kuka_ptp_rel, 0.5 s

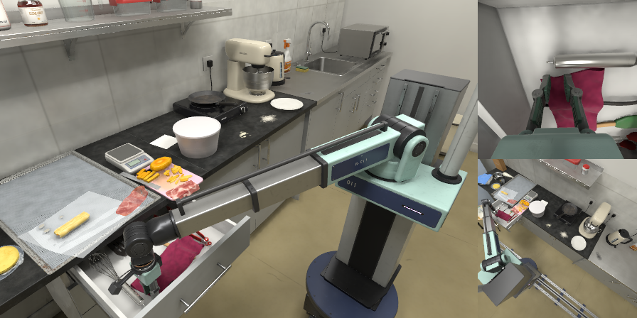R joints 24 81 205 199 0 -81 -29, 831 -347 18, 1 0 -100, 9 -100 0, 24. Torso joints 605. Base. Camera 1038 218 834, -61 -58 -53, -69 73 0

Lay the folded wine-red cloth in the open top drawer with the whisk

PTP_REL {A1 -0.06, A2 0.72, A3 -1.0, A4 -1.0, A5 0.01, A6 -0.70, A7 0.06}
GRIP(24.5)
